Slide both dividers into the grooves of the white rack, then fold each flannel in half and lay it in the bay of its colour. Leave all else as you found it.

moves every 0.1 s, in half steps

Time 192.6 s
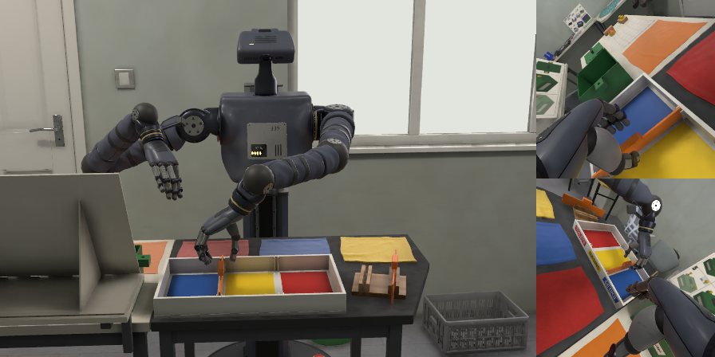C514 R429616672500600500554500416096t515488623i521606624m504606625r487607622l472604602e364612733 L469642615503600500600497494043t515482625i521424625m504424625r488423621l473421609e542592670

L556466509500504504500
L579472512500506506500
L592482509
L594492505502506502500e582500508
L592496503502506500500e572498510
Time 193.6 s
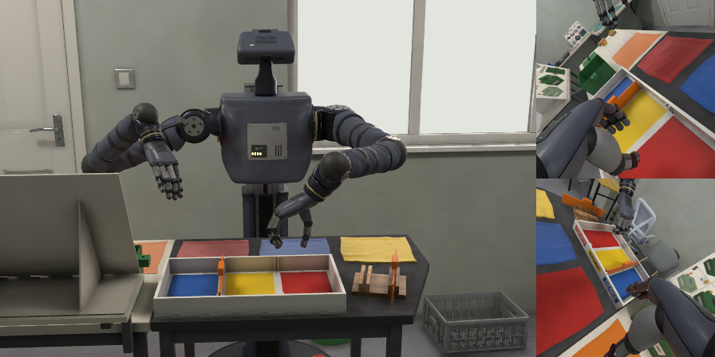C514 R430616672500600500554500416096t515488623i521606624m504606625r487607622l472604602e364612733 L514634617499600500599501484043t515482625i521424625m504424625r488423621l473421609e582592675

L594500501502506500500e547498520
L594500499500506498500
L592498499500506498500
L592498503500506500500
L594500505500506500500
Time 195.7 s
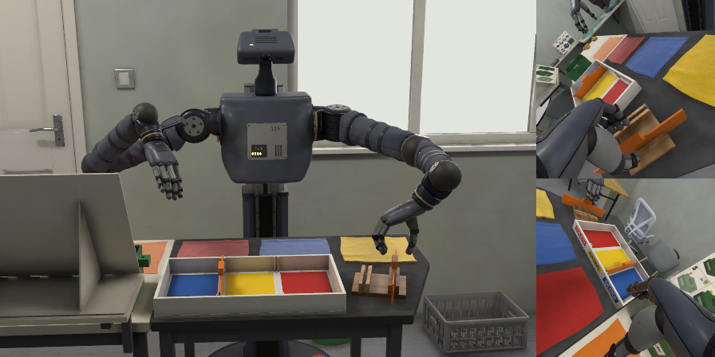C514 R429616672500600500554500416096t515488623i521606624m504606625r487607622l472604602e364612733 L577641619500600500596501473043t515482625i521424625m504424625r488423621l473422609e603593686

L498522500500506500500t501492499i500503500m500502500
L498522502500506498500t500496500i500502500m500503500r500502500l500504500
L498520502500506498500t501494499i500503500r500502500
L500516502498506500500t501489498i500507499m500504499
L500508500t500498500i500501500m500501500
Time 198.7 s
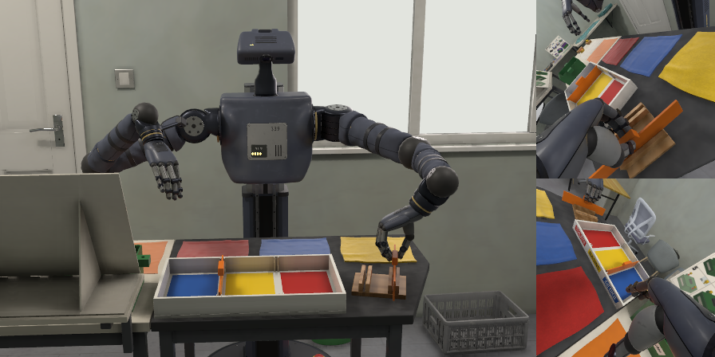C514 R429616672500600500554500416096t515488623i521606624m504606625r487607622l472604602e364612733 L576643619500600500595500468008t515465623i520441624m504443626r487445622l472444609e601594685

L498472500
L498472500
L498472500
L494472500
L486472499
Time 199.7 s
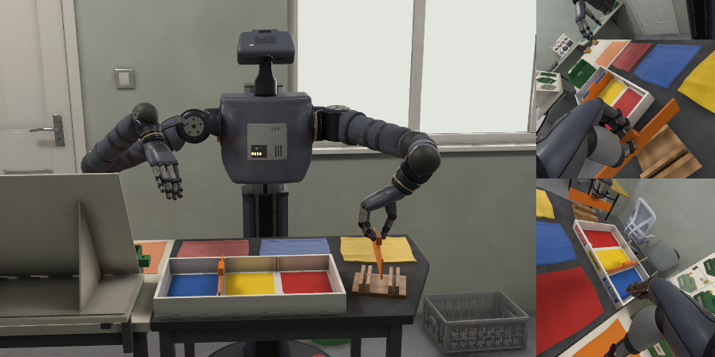C514 R429616672500600500554500416096t515488623i521606624m504606625r487607622l472604602e364612733 L563631619501600500596499472008t517465624i522441624m504444625r488447621l472444609e600590684

L430500498500490502500e490500492
L430500496500492502500t500471487r501504498e486502493
L428502494500490500500
L426502492500490500500
L426500494500490500500
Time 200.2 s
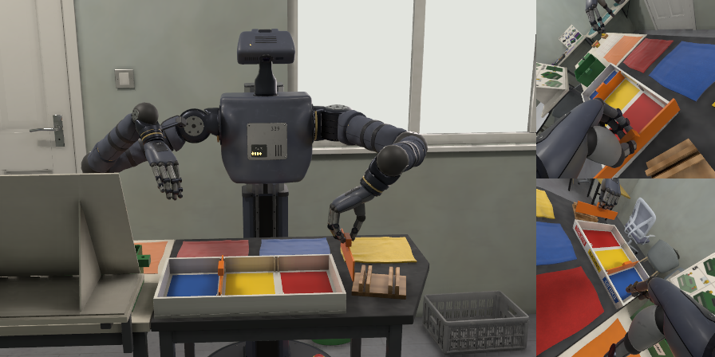C514 R429616672500600500554500416096t515488623i521606624m504606625r487607622l472604602e364612733 L544631617500600500598500481008t517465624i522441624m504444626r488447621l472444609e595590681

L424498496498490500500
L422498498498492502500
L424498498500492502500t499471488i498515494r500504498e471496485
L426498498500490500500
L432498499500490500500
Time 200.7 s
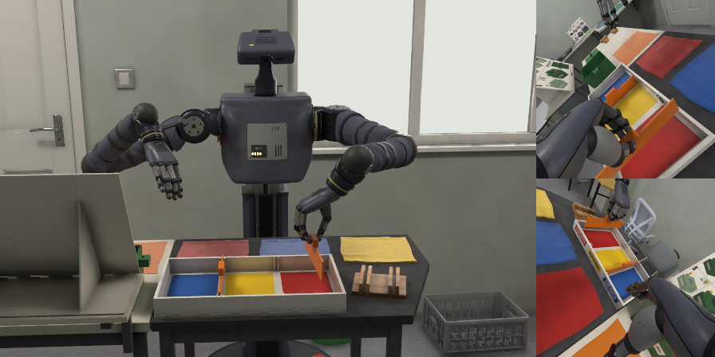C514 R429616672500600500554500416096t515488623i521606624m504606625r487607622l472604602e364612733 L523631617500600500599500489008t516465624i520441625m504444626r488447621l472444609e587590677

L440500499500492500500
L448502499
L452506498t498472487i500516493
L458508498
L466510496498500502500
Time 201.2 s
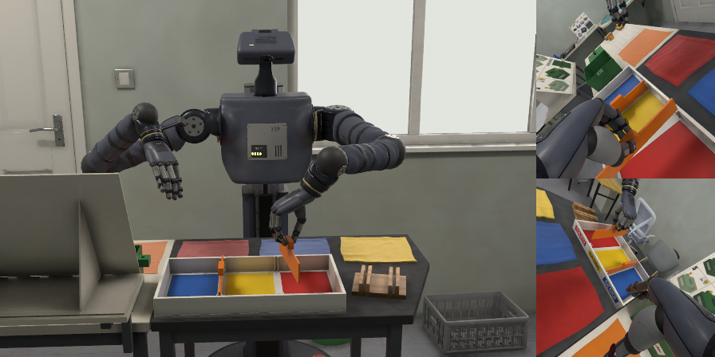C514 R429616672500600500554500416096t515488623i521606624m504606625r487607622l472604602e364612733 L509632616501600501600500493008t516465624i520441624m504444626r488448621l472444609e579591673

L474508499
L480504499e486494495
L488502499
L492500500
hold
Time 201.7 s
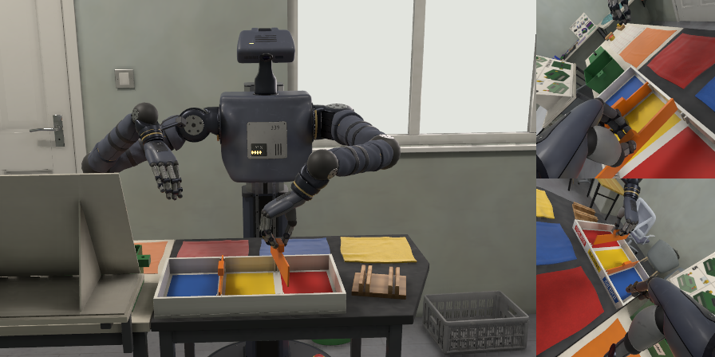C514 R429616672500600500554500416096t515488623i521606624m504606625r487607622l472604602e364612733 L504633616500600500600500493008t516465624i520441624m504444626r488448621l472444609e576591672

hold
hold
hold
L500500500t497472487m501512493
hold
L500502500500502498500
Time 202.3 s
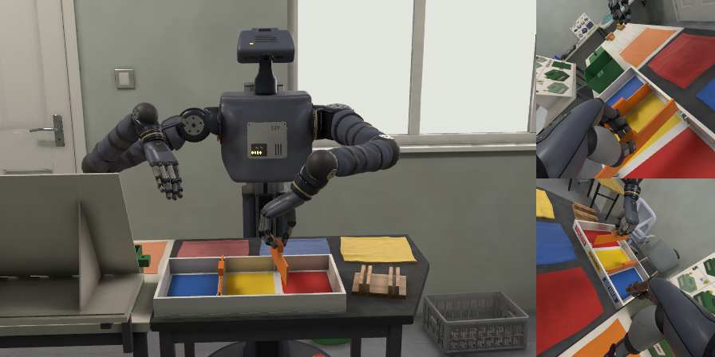C514 R429616672500600500554500416096t515488623i521606624m504606625r487607622l472604602e364612733 L504634616500600500600500493008t516466624i520441624m505444625r488448621l472444609e576591672

L500502500502506498500
L498504500502510496500
L498506502502510496500
L498506502500510496500
L498506502500510496500
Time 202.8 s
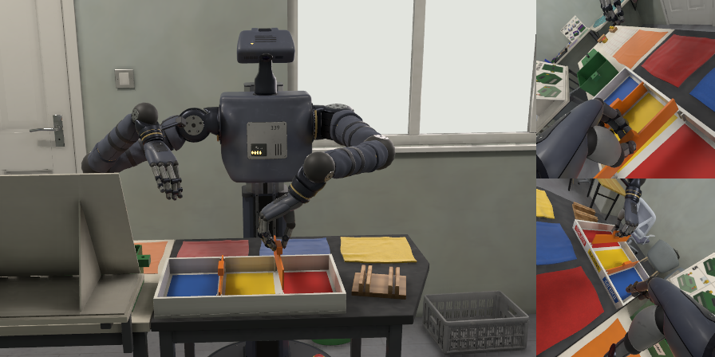C514 R429616672500600500554500416096t515488623i521606624m504606625r487607622l472604602e364612733 L503635616503600501599497485008t515466624i520441624m505444625r488447621l472444609e572591671

L500504500502508498500
L500504500502506498500
hold
hold
hold
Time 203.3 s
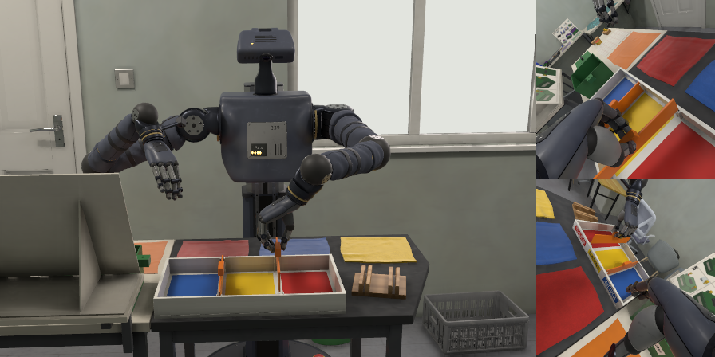C514 R429616672500600500554500416096t515488623i521606624m504606625r487607622l472604602e364612733 L503636616504600502598496481008t515466624i520441624m505444625r488447621l472444609e569591671

L502500500498498500500
L502502500498496498500
L502506500t496472487r500503499
L500506500
L500506500
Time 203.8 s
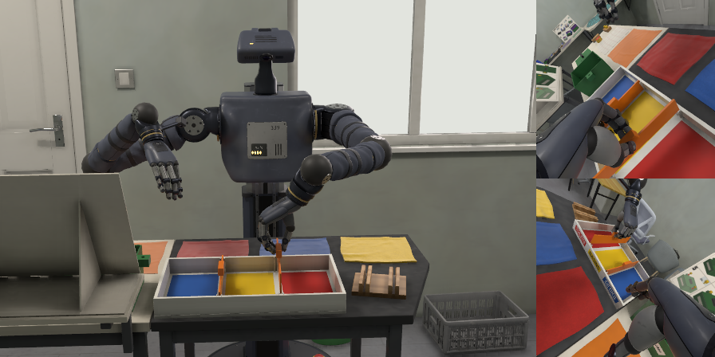C514 R429616672500600500554500416096t515488623i521606624m504606625r487607622l472604602e364612733 L504637616505600501598495482008t515466624i520441624m505444625r487447621l472444609e570591671

L500504500
L500506500
L500508502
L500510502
L500510500r501505498
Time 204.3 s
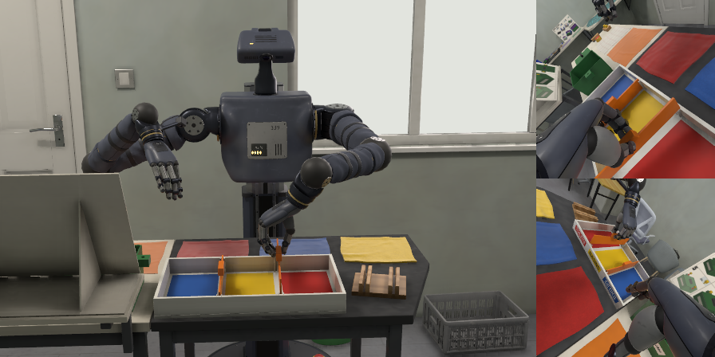C514 R429616672500600500554500416096t515488623i521606624m504606625r487607622l472604602e364612733 L504639616505600501598495482008t515466624i520442624m505444625r487447621l472444609e570592671

L500506500
hold
hold
L500498500496500502500
L500496502
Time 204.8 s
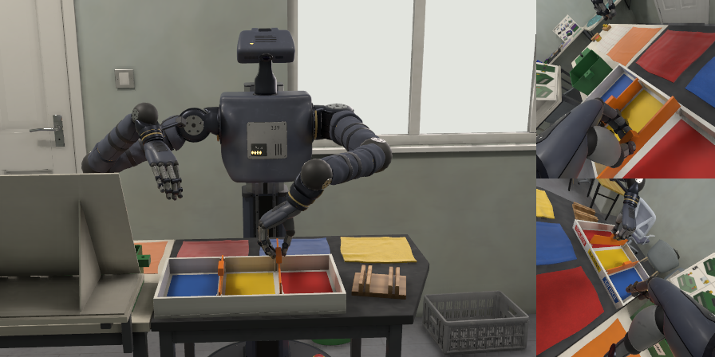C514 R429616672500600500554500416096t515488623i521606624m504606625r487607622l472604602e364612733 L504640616505600500598495483008t514466624i520442624m505444625r487447621l472444609e570593671

L500494502494498502500
L500492502492498502500
L500490502492500502500
L500490502492500502500
L500490502492498502500
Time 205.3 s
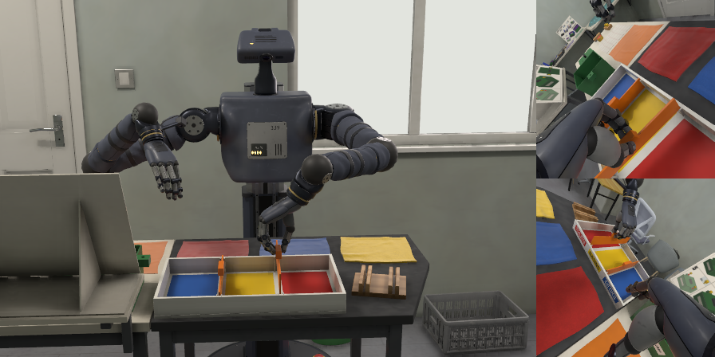C514 R429616672500600500554500416096t515488623i521606624m504606625r487607622l472604602e364612733 L503637616504600494599495484008t514466624i520442624m505444625r487447621l472444609e574592672

L500490502492498502500
hold
L500494500496500500500
L500496500
hold
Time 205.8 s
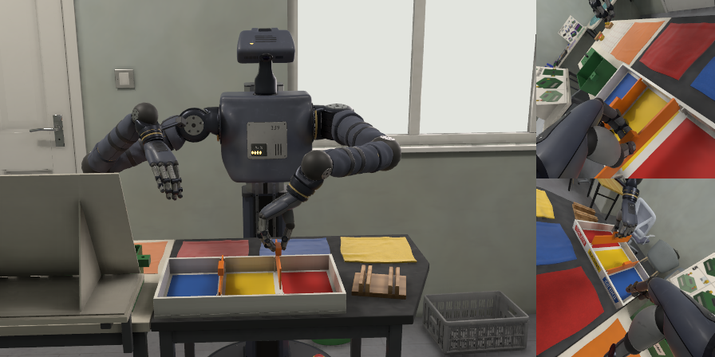C514 R429616672500600500554500416096t515488623i521606624m504606625r487607622l472604602e364612733 L503636616503599490599495485008t514466624i520442624m505444625r487447621l472444609e576592673

hold
L502502502502498498500
L500504504502498496500
L498504504
L498502504502500500500
L500504502
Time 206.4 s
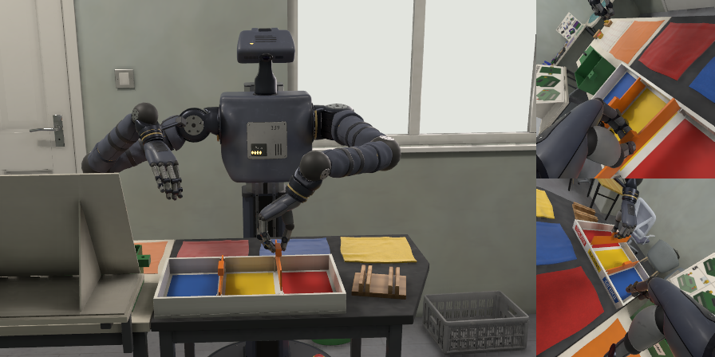C514 R429616672500600500554500416096t515488623i521606624m504606625r487607622l472604602e364612733 L503637617505599491599494486008t514466624i520442624m505444625r487447621l472444609e576592673

L502506500502500500500
L502508500
L500508500502500500500
L500510500504500500500
L500510500
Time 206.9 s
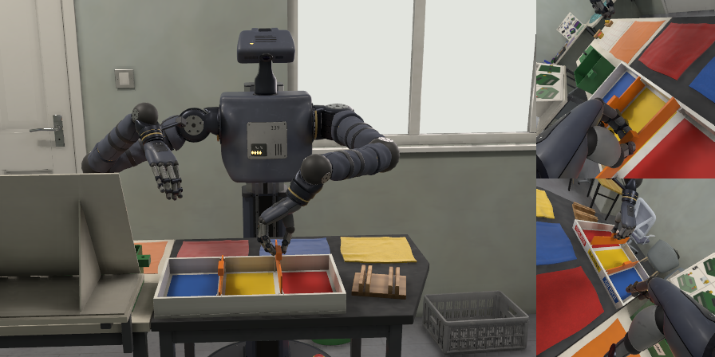C514 R429616672500600500554500416096t515488623i521606624m504606625r487607622l472604602e364612733 L503639616505600493599495486008t514466624i520442624m505444625r487447621l472444609e575593673

L498512502
L498512504502502498500
hold
L500506506
hold
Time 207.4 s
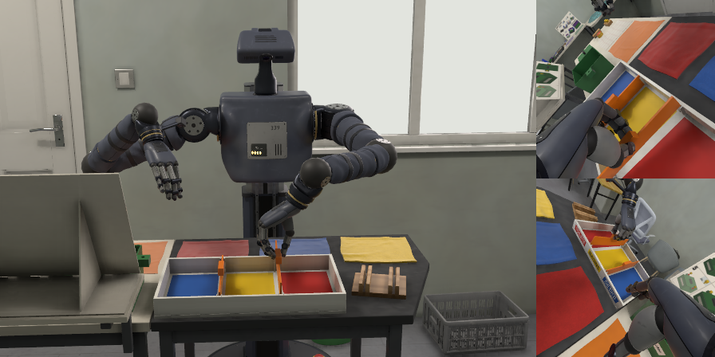C514 R429616672500600500554500416096t515488623i521606624m504606625r487607622l472604602e364612733 L503640615505600494599494486008t513467624i519442624m505444625r487447621l472444609e574593672

hold
L502502506500500500500
L502502504498500500500
L502502502496502500500
L502502502496502500500t499471488i501514495
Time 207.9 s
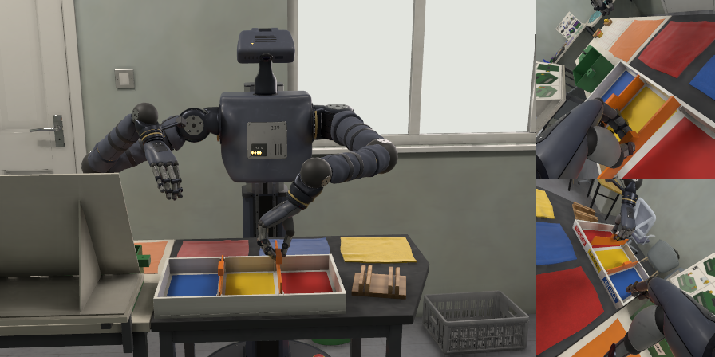C514 R429616672500600500554500416096t515488623i521606624m504606625r487607622l472604602e364612733 L503640615505600493599494486008t513466624i520442624m505444625r487447621l472444609e574594672

L500502504496500500500e508494500
L500504504
Li500512495
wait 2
L500500502
hold
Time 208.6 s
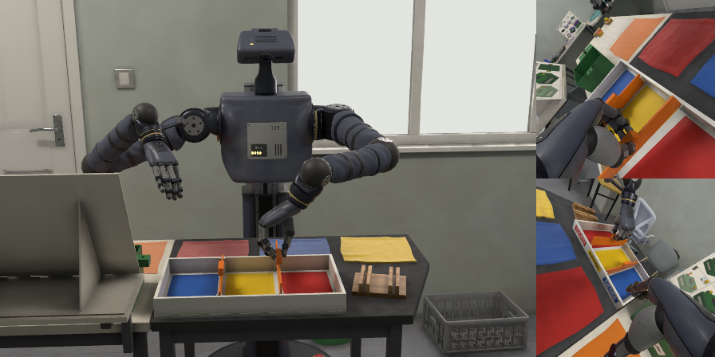C514 R429616672500600500554500416096t515488623i521606624m504606625r487607622l472604602e364612733 L503640615505600492599494486008t514467624i522442624m505445625r487447621l472444609e575593672

L500498500
Lt500471487m500511494
L500498498
hold
hold
hold
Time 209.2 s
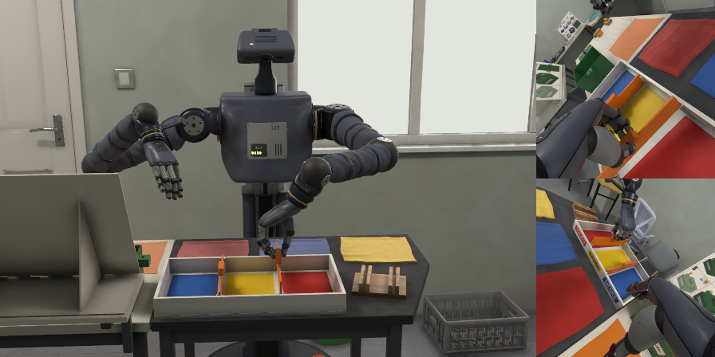C514 R429616672500600500554500416096t515488623i521606624m504606625r487607622l472604602e364612733 L503640615505600492599494486008t515466624i522442624m505444625r488447621l472444609e575593672

L500500500498500500500
L502502502496500500500
L502502502496500500500t500472488r501506497
L500504502496502500500
L500504502496502500500
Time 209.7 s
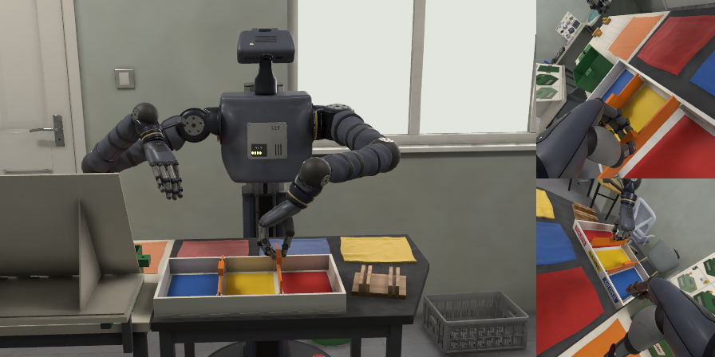C514 R429616672500600500554500416096t515488623i521606624m504606625r487607622l472604602e364612733 L503641616505599489599493485008t515466624i522442624m505444625r488448621l472444609e576593673

L500506502496500500500
L500506502496500500500
L502506502496500500500
L502506500
L500506500
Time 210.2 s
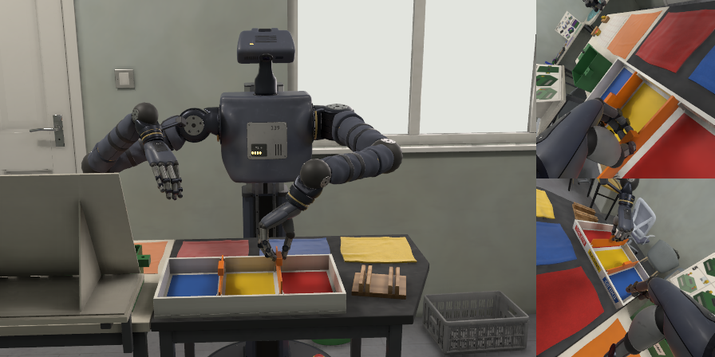C514 R429616672500600500554500416096t515488623i521606624m504606625r487607622l472604602e364612733 L503642616505599486599493486008t515466624i522442624m505445625r488448621l472444609e578594673

L500506500
hold
L500500498
hold
hold
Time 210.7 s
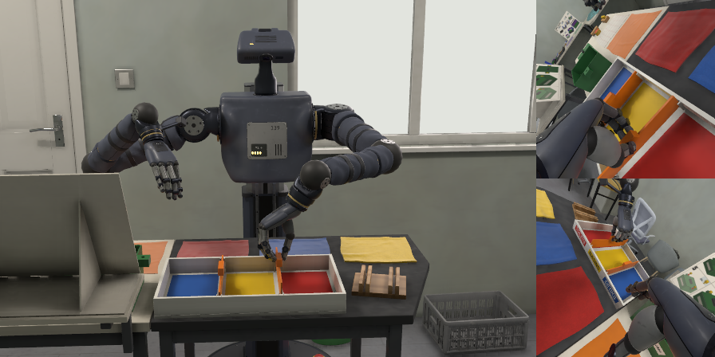C514 R429616672500600500554500416096t515488623i521606624m504606625r487607622l472604602e364612733 L503643616505599486599493486008t515466624i522442624m505445625r488448621l472444609e577594673

L500504500
L500508500
L500510500
L500510500
L502510500
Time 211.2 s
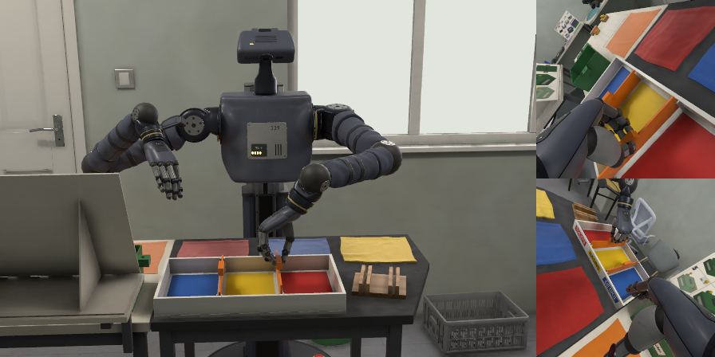C514 R429616672500600500554500416096t515488623i521606624m504606625r487607622l472604602e364612733 L503645616505599486599493486008t515466624i522442624m505445625r488448621l472444609e577595673

L502510500
L500512498
L500512498
L500510498
L500508500
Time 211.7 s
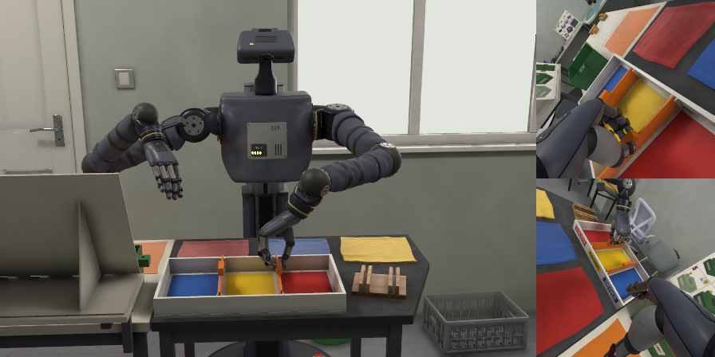C514 R429616672500600500554500416096t515488623i521606624m504606625r487607622l472604602e364612733 L503648616505599486599493486008t515466624i522442624m505445625r488448621l472444609e577597674

L500506500
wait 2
L502502500t500485495i499507498m500506498r501503499
L502498500t500499500i500501500m500501500r500501500
Lt500501500i500498500m500499500r500498500l500498500
Lt500503500i500497500m500497500r500497500l500497500
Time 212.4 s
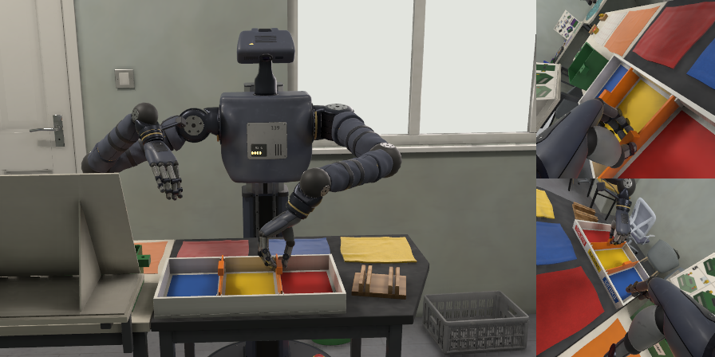C514 R429616672500600500554500416096t515488623i521606624m504606625r487607622l472604602e364612733 L503647616505599486599493486011t515469625i522441624m505444626r488447621l472444609e577597674

Lt499503500i500496500m500496500r500496500l500495500
Lt500505499i500493500m500492499r500492500l501492500
Lt500504500i500494501m500492500r500492500l500492500
Lt500502500i499497501r500491500l500492500
Li499500501r500494500
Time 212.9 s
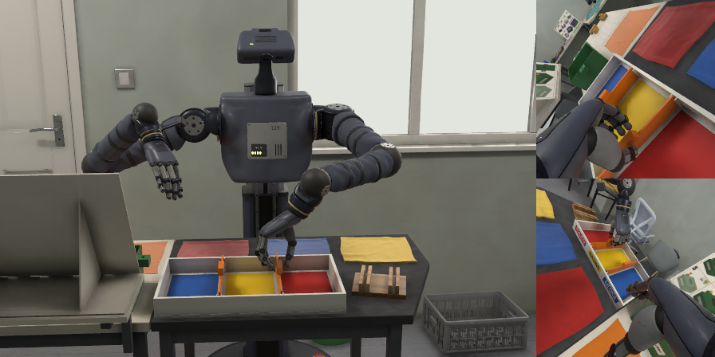C514 R429616672500600500554500416096t515488623i521606624m504606625r487607622l472604602e364612733 L504647616505599486599493486025t515473624i522433625m505434625r488437621l472434609e577597674

Lt500503500i499497500m499495500r500492500l500494500
Lt500505500i500495500m499494500r500492500l500493500
Lt500505500i500495500
hold
hold
